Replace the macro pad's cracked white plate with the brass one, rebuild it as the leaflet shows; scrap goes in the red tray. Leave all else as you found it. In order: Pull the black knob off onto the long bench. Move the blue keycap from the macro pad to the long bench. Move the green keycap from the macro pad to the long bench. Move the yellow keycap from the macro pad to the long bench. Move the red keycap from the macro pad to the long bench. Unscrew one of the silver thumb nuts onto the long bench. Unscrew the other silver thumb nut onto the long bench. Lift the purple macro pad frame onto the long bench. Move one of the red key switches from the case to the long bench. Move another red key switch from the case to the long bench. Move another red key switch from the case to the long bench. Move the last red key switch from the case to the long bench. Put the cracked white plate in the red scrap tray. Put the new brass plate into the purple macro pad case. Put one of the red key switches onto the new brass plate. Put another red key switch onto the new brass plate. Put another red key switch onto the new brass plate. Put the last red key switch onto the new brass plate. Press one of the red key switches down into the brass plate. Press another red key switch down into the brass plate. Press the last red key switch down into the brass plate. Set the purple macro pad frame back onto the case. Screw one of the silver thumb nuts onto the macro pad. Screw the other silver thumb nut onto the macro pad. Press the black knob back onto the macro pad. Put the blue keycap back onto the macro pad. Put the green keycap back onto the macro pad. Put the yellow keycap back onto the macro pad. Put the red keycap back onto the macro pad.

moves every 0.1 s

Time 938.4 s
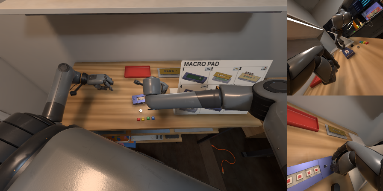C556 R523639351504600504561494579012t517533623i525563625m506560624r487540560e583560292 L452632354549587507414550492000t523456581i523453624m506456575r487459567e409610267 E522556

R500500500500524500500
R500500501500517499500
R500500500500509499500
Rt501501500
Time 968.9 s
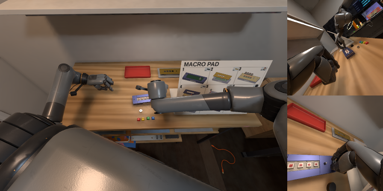C556 R523639349503600506534493594007t517536624i525560625m506558624r487540561e589558289 L452633354549587507414550492000t523456581i523453624m506456575r487459567e409610267 E522556

R501500500500476501500
R501500500500476501500i499492497r500501497
R501500500500476500500
R501500500500476500500e511488494
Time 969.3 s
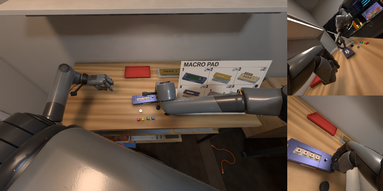C556 R522639350501600507499493600006t517536624i525560625m506558624r487541558e596555286 L452633354549587507414550492000t523456581i523453624m506456575r487459567e409610267 E522556

R501500500500477500500t499511496r500501499
R501500500500481500500
R501500500499486500500t500508498i500494499
R501500500499492501500t500503500i500498500m500499500
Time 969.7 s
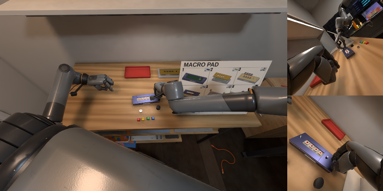C556 R522640350500600507473493596006t517536624i525560625m506558624r487542557e599551284 L452633354549587507414550492000t523456581i523453624m506456575r487459567e409610267 E522556

Rt501499500i500501500m500501500r500499501
R501500499500500500500t500499500
Rt500498499i500502499m500502499
R500500500t500497500i500502500m500503500
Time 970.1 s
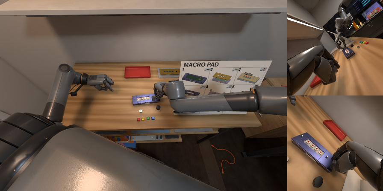C556 R522640350499600506469494595010t517535624i525562625m506560624r487541558e599551284 L452633354549587507414550492000t523456581i523453624m506456575r487459567e409610267 E522556

Rt500494500i500504500m500505500r500500501
Rt500495500i500504500m500505501r500499504
Ri500502499m500502500r500499506
Ri500499499r500499506
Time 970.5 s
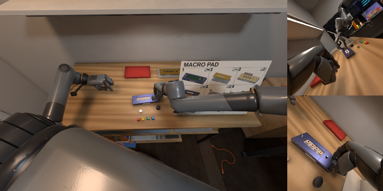C556 R522640350499600506469494595020t517529624i525566625m506565625r487540562e599551284 L452633354549587507414550492000t523456581i523453624m506456575r487459567e409610267 E522556

R500500500500501500500i500498500r500500504
R500500500500507500500t500501500r500500503
R500500500500515500500
R499500500500523500500e491510506
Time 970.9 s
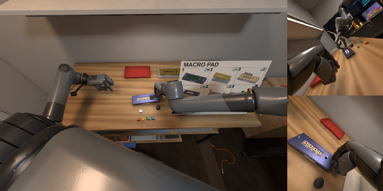C556 R523640350500600506480494598018t517530624i525564625m506564624r487540566e598553284 L452633354549587507414550492000t523456581i523453624m506456575r487459567e409610267 E522556

R498500500500530500500e486511509
R499499500500533500500e481513511
R499499500500534499500e479513511
R500500500500534499500e476514511
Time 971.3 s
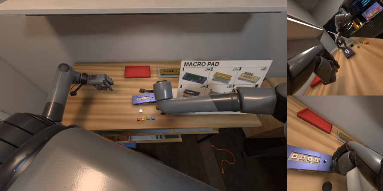C556 R523639349502600505526494596018t517530624i525564625m506564624r487540567e591557288 L452633354549587507414550492000t523456581i523453624m506456575r487459567e409610267 E522556

R500500501501534499500e475515510
R499500502501534499500e474515509
R499500501500533500500e474515508
R499499501500527500500
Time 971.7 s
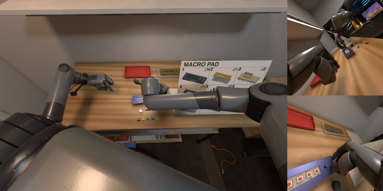C556 R523639349504600504569494572018t517530624i525564625m506564624r487540567e581564292 L452633354549587507414550492000t523456581i523453624m506456575r487459567e409610267 E522556

R500500500500519499500
R500500500500510499500
hold
hold
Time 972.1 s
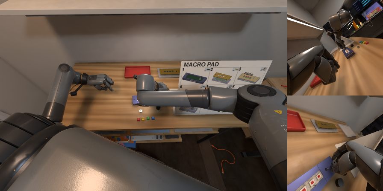C556 R523639349506600503581493559018t517530624i525564625m506564624r487540567e577566292 L452633354549587507414550492000t523456581i523453624m506456575r487459567e409610267 E522556

R500500500500500500500
Rt500503500i500497500m500498500
Rt500505500i499494500m500496500
Rt500505500
Rt500505500i499494500m500496501
Rt500500499i500499499m500496500
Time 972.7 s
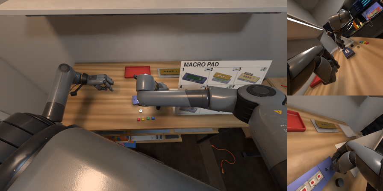C556 R523639349506600503581493559010t517533624i525560625m506560625r487540567e577566292 L452633354549587507414550492000t523456581i523453624m506456575r487459567e409610267 E522556

Ri500499499m500495500
R501500500500499500500t500503499i500496499m500499499
R500500500500494500500t500508498i499494499m500499499r500500499
R500500499500488500500t501511498i499493499m500498499r500500497
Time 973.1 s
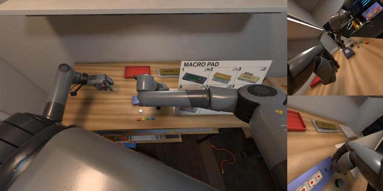C556 R523639349506600503580493560009t517533624i525559625m506558625r487540567e578566292 L452633354549587507414550492000t523456581i523453624m506456575r487459567e409610267 E522556

R501500499500481500500m500497499
R501500499500475500500r500500497e519487496
R501500499500472500500t501511497i499493497m500496498r500500497e521485495
R501501499500472500500r500500497e521487493
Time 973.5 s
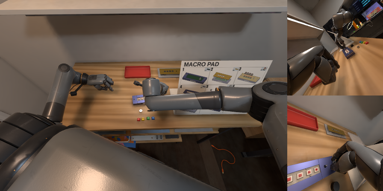C556 R523639350504600505554493584007t517535624i524558626m506558625r487540563e585561291 L452633354549587507414550492000t523456581i523453624m506456575r487459567e409610267 E522556

R501501499499472500500t501512496i499492497r500500497e521488492
R501500498499472500500r500500497e520487491
R501500498500471501500e520488490
R502500499500471501500t501511497r500501498e519488490
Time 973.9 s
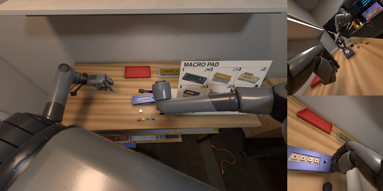C556 R523639350502600506515494599006t517535623i525559625m506558624r487540559e593556287 L452633354549587507414550492000t523456581i523453624m506456575r487459567e409610267 E522556

R502500499500472500500e516489491
R502500499500473500500e513489492
R502500500500478501500r500501499e510490494
R502500500500484501500t501508498i499493498m500497499
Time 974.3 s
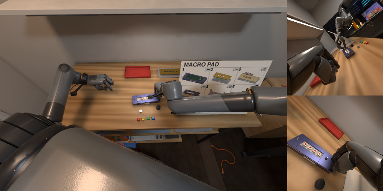C556 R522639350499600507477493597006t517536624i525559625m506558624r487541558e598551284 L452633354549587507414550492000t523456581i523453624m506456575r487459567e409610267 E522556

R501500500500491500500t500503499i500498499m500499499
Rt500499500i500501500m500501500r500499501
Rt500499500i500501500m500501500
Rt500498500i500502500m500502500
Rt500498500i500502500m500503500
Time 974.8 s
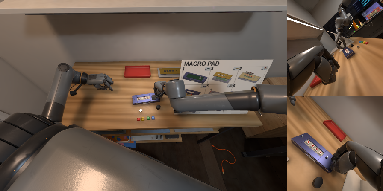C556 R522638350499600507469493595010t517534624i525561626m506559624r487541558e599549284 L452632354549587507414550492000t523456581i523453624m506456575r487459567e409610267 E522556

R501500500t500495500i501506500m500505500r500500501
Rt500496500i500505499r500500504
Ri500502499m500502500r500499506
Rr500499506
